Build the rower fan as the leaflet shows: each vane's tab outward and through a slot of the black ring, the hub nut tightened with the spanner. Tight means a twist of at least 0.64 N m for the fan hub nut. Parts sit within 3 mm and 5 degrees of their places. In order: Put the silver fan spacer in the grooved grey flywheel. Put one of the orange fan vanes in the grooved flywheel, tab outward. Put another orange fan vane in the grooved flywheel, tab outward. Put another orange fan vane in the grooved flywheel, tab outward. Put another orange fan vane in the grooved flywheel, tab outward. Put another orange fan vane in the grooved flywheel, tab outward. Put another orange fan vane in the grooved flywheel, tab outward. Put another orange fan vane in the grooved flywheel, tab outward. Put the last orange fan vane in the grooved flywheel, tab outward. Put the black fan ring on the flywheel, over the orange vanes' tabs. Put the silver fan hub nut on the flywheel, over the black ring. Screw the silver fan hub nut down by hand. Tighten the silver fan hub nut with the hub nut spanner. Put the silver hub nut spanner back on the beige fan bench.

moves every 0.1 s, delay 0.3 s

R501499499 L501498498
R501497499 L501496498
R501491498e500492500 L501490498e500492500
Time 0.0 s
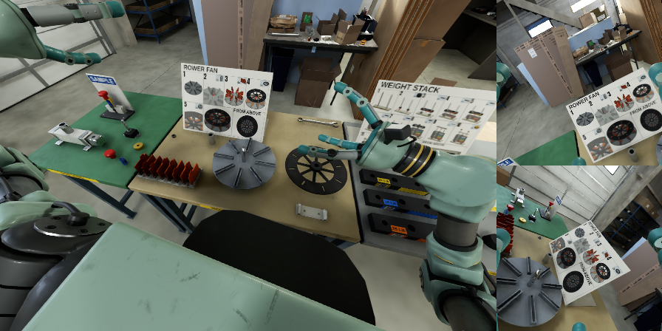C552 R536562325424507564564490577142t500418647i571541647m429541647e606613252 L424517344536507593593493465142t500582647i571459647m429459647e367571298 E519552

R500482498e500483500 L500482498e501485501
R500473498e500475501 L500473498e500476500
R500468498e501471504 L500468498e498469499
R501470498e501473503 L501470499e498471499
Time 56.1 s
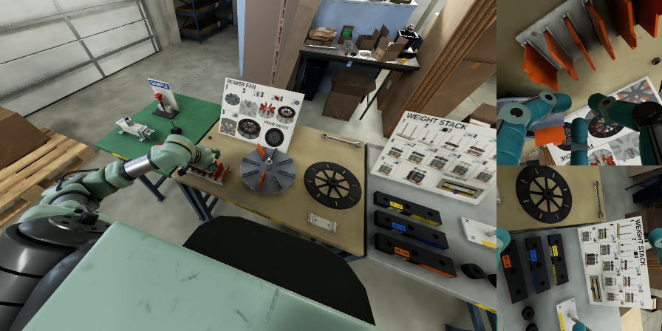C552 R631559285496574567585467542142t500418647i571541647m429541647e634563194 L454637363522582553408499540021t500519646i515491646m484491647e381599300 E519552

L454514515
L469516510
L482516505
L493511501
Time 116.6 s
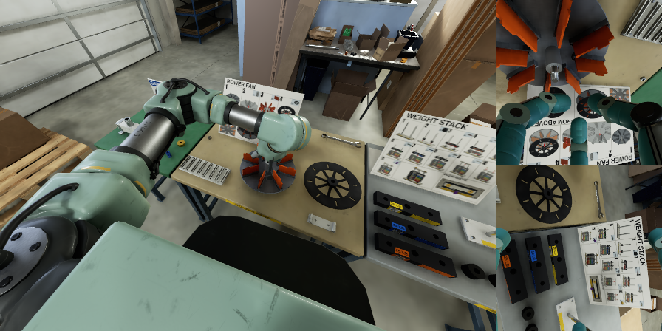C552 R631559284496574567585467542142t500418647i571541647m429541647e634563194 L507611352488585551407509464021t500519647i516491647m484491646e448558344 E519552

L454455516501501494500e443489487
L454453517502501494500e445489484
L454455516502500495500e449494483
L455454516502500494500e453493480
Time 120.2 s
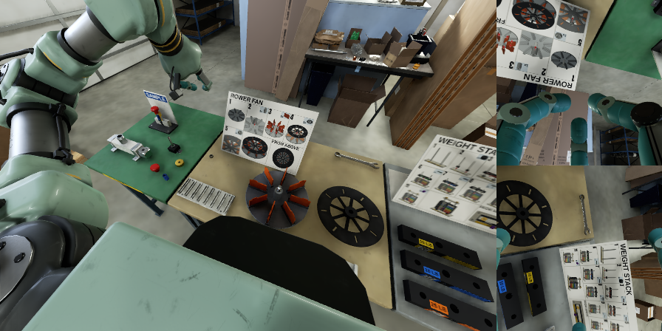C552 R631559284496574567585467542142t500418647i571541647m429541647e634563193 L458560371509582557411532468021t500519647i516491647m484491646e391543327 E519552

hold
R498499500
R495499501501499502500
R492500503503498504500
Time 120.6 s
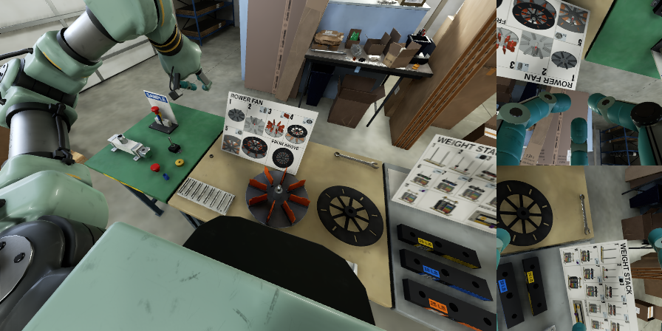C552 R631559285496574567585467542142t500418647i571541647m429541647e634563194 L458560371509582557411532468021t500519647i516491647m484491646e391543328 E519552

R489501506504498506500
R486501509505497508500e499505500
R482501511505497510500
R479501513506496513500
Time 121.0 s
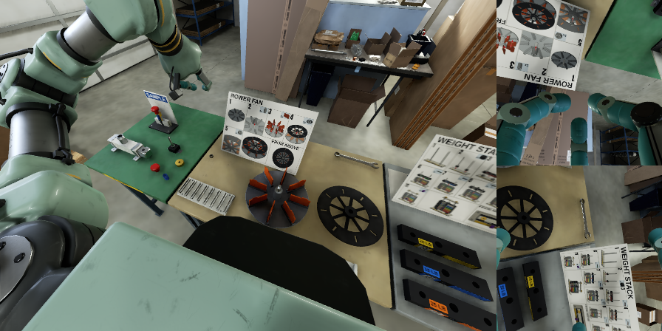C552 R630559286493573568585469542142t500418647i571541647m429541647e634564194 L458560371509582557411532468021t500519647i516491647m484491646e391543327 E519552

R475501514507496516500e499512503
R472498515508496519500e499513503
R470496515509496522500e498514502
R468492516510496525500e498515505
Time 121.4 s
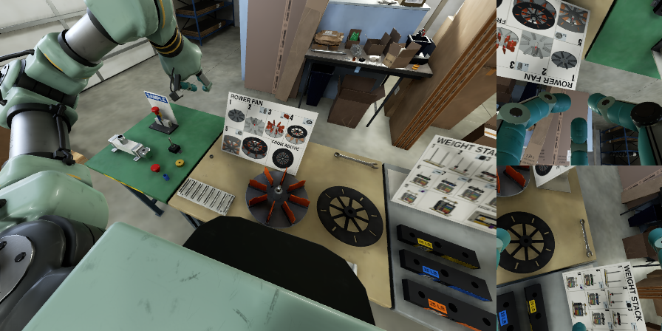C552 R623561290480566572587478544142t500418647i571541647m429541647e634567195 L458561371509582557411532468021t500519647i516491647m484491646e391544327 E519552

R467489516510496529500e497517505
R467485516509496532500e497519507
R469481515508497536500e496520508
R472477514507498539500e495522508
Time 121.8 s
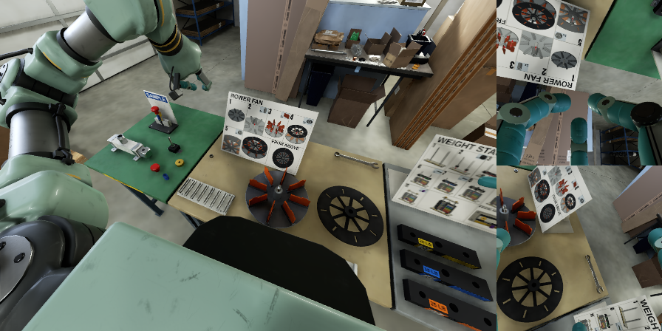C552 R611558297460549577588498547142t500418647i571541647m429541647e633572196 L458560371509582557411532468021t500519647i516491647m484491646e391543327 E519552

R477474513506498543500e495522508
R483472513505499545500e494523509
R491472514503499548500e494523510
R499473515501500551500e492525511
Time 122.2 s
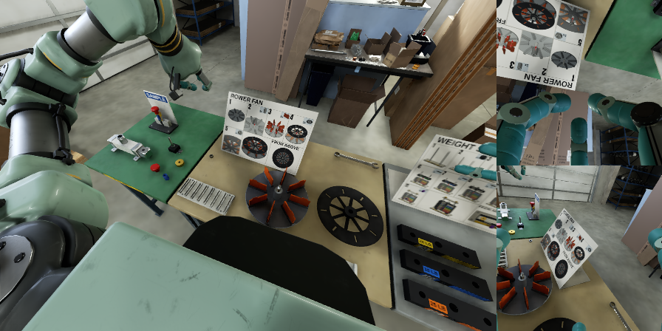C552 R600551303441518579579534551142t500418647i571541647m429541647e632579198 L458560371509582557411532468021t500519647i516491647m484491646e391544327 E519552

R508478517498500553500e492524512
R515484519495500555500e491524513
R522493521493499556500e491524513
R526503524490500556500
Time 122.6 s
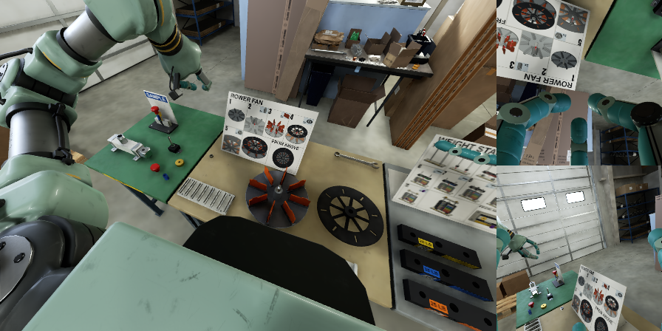C552 R598538310444474579538576552142t500418647i571541647m429541647e629589202 L458560371509582557411532468021t500519647i516491647m484491646e391543327 E519552

R529515527488500556500
R528526529485500555500
R524539530483499554500
R519549531481499552500e489518514
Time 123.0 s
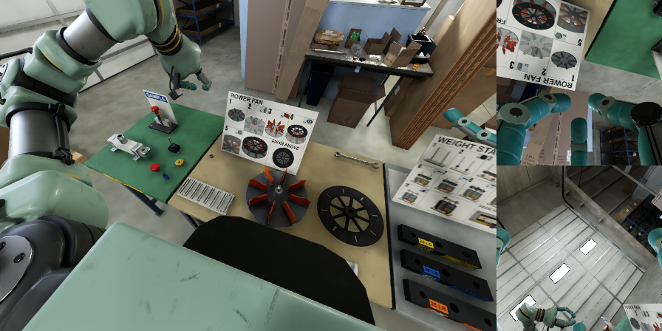C552 R606537318467454582484589544142t500418647i571541647m429541647e626595205 L458560371509582557411532468021t500519647i516491647m484491646e391543327 E519552

R513559530479500550500e489518514
R505566528477500547500e489516514
R496572524475499545500e490514513
R488574520475499542500
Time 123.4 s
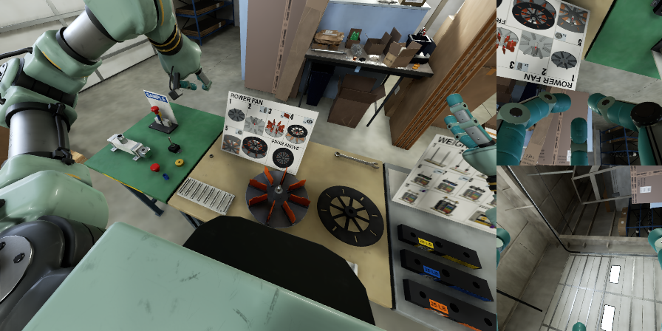C552 R616553330497461592428565526142t500418647i571541647m429541647e622602210 L458560371509582557411532468021t500519647i516491647m484491646e391543327 E519552

R482574514474500538500
R480573509473500534500
R480569503473501530500
R483566497473502527500
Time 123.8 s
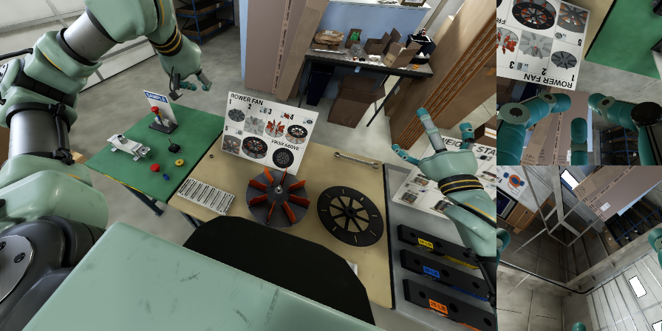C552 R615581339510493599403520511142t500418647i571541647m429541647e618609214 L458560371509582557411532468021t500519647i516491647m484491646e391544327 E519552

R486561492474503523500
R491556488475504519500
R495550485477505516500
R498543483479506514500
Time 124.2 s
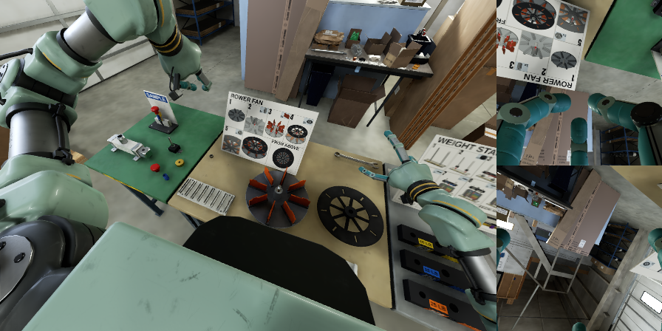C552 R608608340507530595402485512142t500418647i571541647m429541647e617611217 L458560371509582557411532468021t500519647i516491647m484491646e391544327 E519552

R500536482482506511500
R502529483484505508500
R502523485487504506500
R502516488490504505500
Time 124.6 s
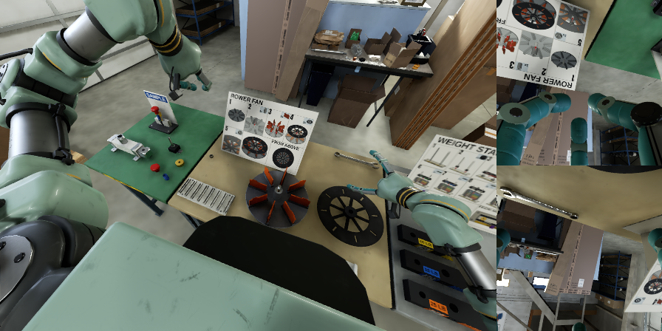C552 R606629333504559581408470527142t500418647i571541647m429541647e618609218 L458560371509582557411532468021t500519647i516491647m484491646e391543327 E519552

R501510492494503503500
R501504495
R500501498499500500500
hold
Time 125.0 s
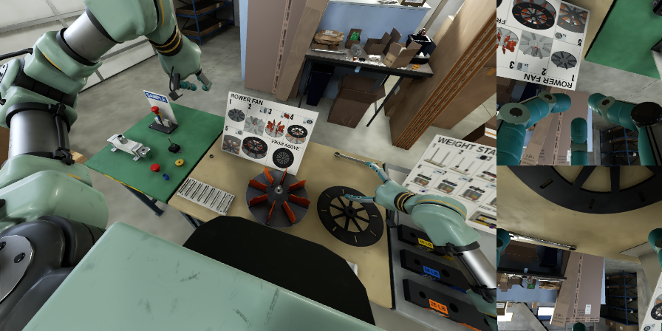C552 R607637329503569572412468535142t500418647i571541647m429541647e619607219 L458560371509582557411532468021t500519647i516491647m484491646e391543327 E519552

hold
hold
hold
hold
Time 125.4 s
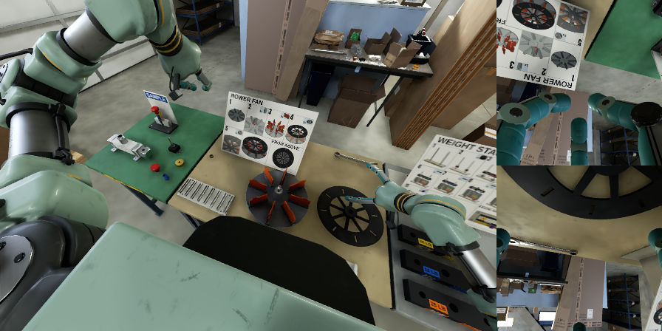C552 R607638328504571571412468536142t500418647i571541647m429541647e619607219 L458560371509582557411532468021t500519647i516491647m484491646e391544327 E519552

hold
R500498499
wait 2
R499501497495500501500t500503501i499499501m501499501
R497503495491500501500t500507502i491495503m509495503
R496506493486500501500t500503500i497499500m503499500
R495507491484500501500t500509499i492495499m508495499
R494508490482500501500t500508499i494497498m506497498
R494507489482500501500t500509499i493496499m507496499
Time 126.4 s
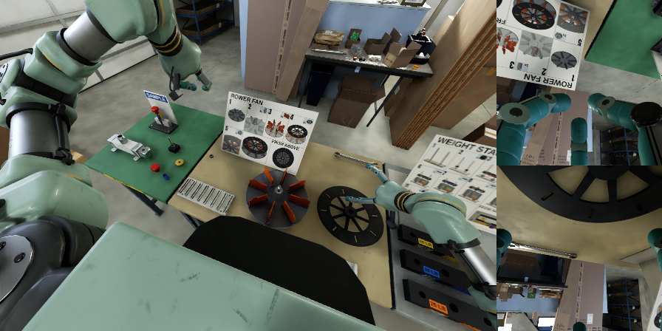C552 R607638328503574567412469538142t500421648i569540648m431540648e620606220 L458560371509582557411532468021t500519647i516491647m484491646e391543327 E519552

R494507490482500501500t500507499i491495499m509495499
R494507490482500501500t500506500i491494500m509494500
R493508490481500501500t500506500i490494500m510494500
R494508490481500501500t500507500i490494500m510494500
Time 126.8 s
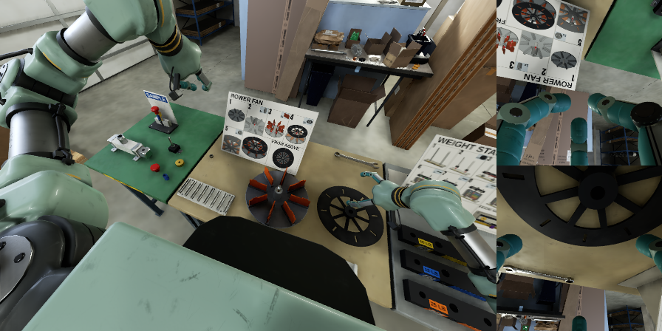C552 R605642324502587550413477543122t500431647i560535647m440535647e622603228 L458560371509582557411532468021t500519647i516491647m484491646e391543327 E519552

R495509491482500501500t500507500i490494500m510494500
R495509492482500501500t500507500i490494500m510494500
R495510493483500500500t500508500i490494500m510494500
R497509495484500500500t500508500i491495500m509495500
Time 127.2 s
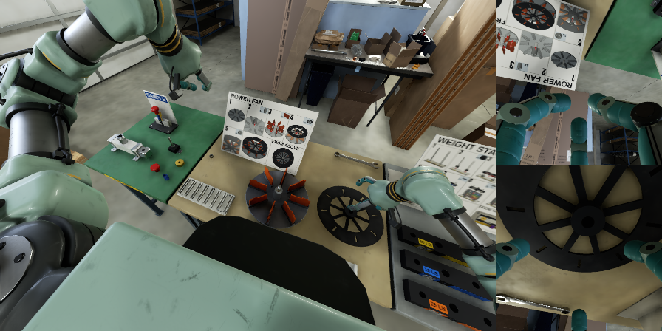C552 R602646320501596528413487548100t500439647i549528647m451528647e622600237 L458560371509582557411532468021t500519647i516491647m484491646e391543327 E519552

R498510496488500500500t500509500i495498500m505498500
R499508498492500501500t500511500i496498500m504498500
R499505498t500502500i496498499m504498499
Rt500508499i486492497m514492497
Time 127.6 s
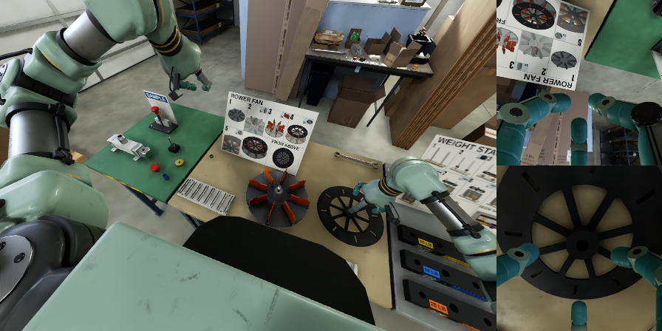C552 R601650317500600507413497549076t500448647i537521647m463521647e621597246 L458560371509582557411532468021t500519647i516491647m484491646e391543327 E519552

Rt500503500i499500500m501500500
R500499499t500505500
hold
hold
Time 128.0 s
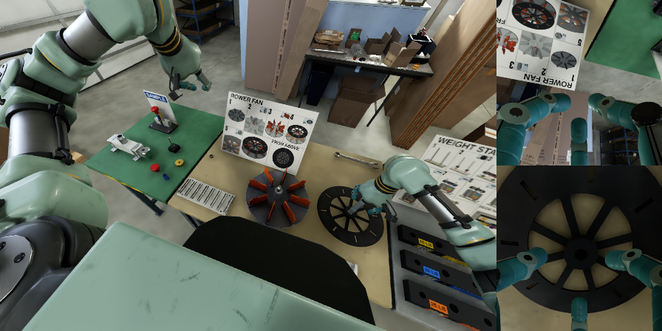C552 R601652316499600499413500550061t500456647i531518646m469518646e620597248 L458560371509582557411532468021t500519647i516491647m484491646e391543327 E519552

Rt500501500
R500504499i501500500m499500500
R499512498e493512499
R499520497
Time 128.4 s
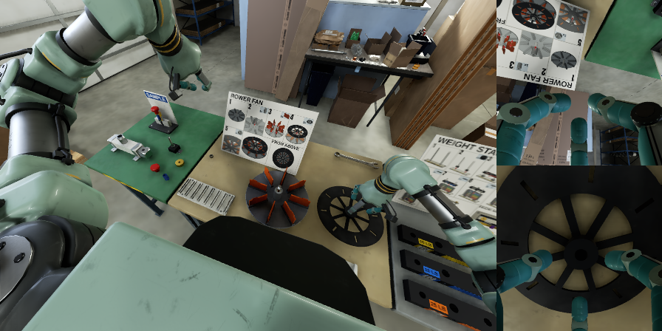C552 R601652316500600500413500550061t500461646i532519647m468519647e620597248 L458560371509582557411532468021t500519647i516491647m484491646e391543327 E519552

R498524496500499499500
R499523497
R499520498
R500514499
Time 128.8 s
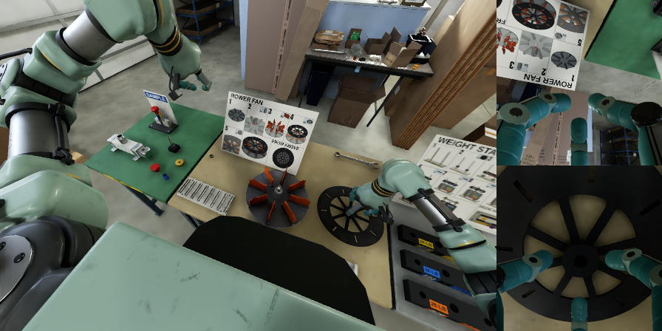C552 R600657316499600499413500550061t500461646i533519647m467519647e618600248 L458560371509582557411532468021t500519647i516491647m484491646e391543327 E519552

hold
R500501499
hold
Rt500505500i496497500m504497500
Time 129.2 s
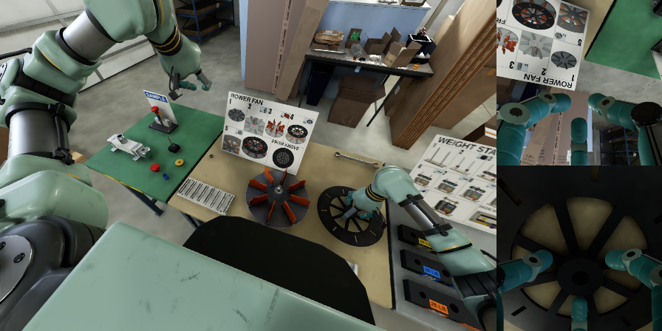C552 R600665316500600499413500549061t500461646i533519647m467519647e615604247 L458560371509582557411532468021t500519647i516491647m484491646e391543327 E519552

hold
Rt500505500i496498500m504498500
Rt500505500i496498500m504498500
Rt500505500i496498500m504498500
Rt500505500i496498500m504498500
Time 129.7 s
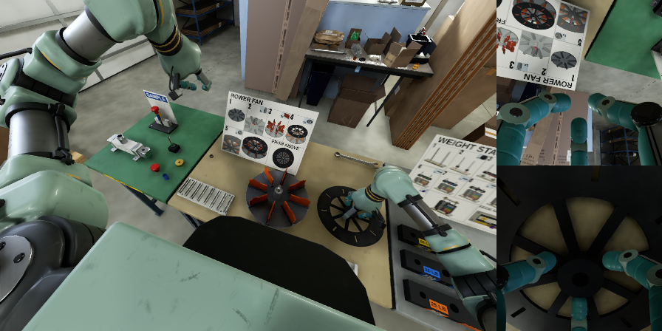C552 R600665316500600500413501549053t500466646i530517647m470517647e615605247 L458560371509582557411532468021t500519647i516491647m484491646e391543327 E519552

Rt500505500i496498500m499500500
Rt500505500i499500500m499501500
Rt500502500
Rt500508497i488493496m513493496
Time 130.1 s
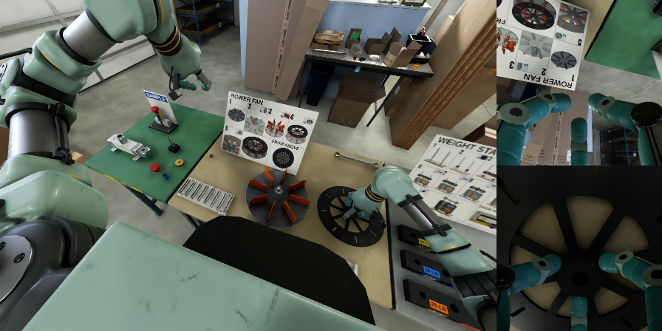C552 R600665316500600500413500549045t500472647i527515647m472516647e615605247 L458560371509582557411532468021t500519647i516491647m484491646e391543327 E519552

Rt500516493i477486489m524486490
Rt500523489i470482482m531482483
R500493499m529483484
R500483499501501500500i472483483
R498468499501502500500i472483484
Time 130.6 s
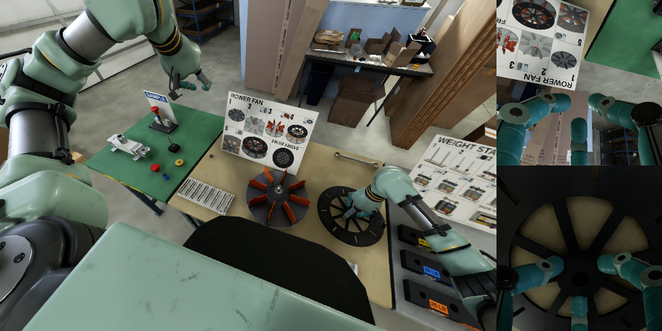C552 R600665316500600499413501549041t500474646i525515646m474515646e615605247 L458560371509582557411532468021t500519647i516491647m484491646e391543327 E519552

R495455500500503500500t500522489
R488446502500504500500
R481444503500505500500
R472447504500505500500
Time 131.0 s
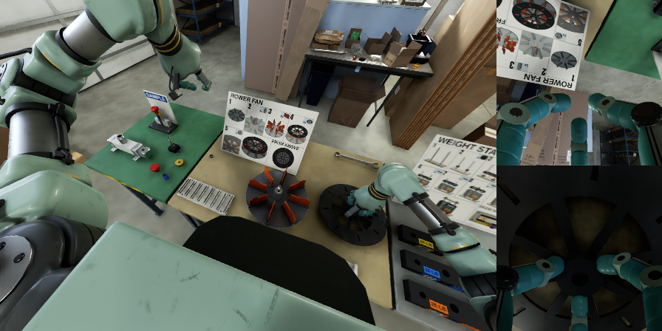C552 R600658315500600500414500550040t500475646i524514646m474515646e617602247 L458560371509582557411532468021t500519647i516491647m484491646e391543327 E519552

R464452506500505500500e499474529
R455460507499505501500
R449468509499505501500
R446475509500505500500
